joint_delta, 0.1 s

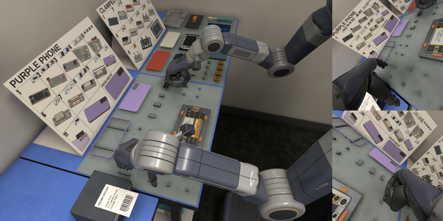R joints 33 29 -54 96 9 -79 25, 538 -151 50, -1 0 -100, 100 1 -1, 0, tips 18 39 106, 20 50 107, 6 44 65, -10 42 57, -22 41 52. L joints 13 27 3 91 26 -91 -42, 531 231 71, 0 0 -100, -84 54 0, 96, tips 16 12 123, 23 -106 124, 6 -107 125, -10 -40 66, -21 -39 60. Torso joints 581. Base. Camera 346 537 636, 23 -67 -71, -95 -30 -3

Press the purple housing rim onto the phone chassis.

R500500500499500500500500t500503498i500498498m500500500r500500500l500500500 L485507496488482520532500t500500500i500501500m500501500r500500500l500500500 B500500500
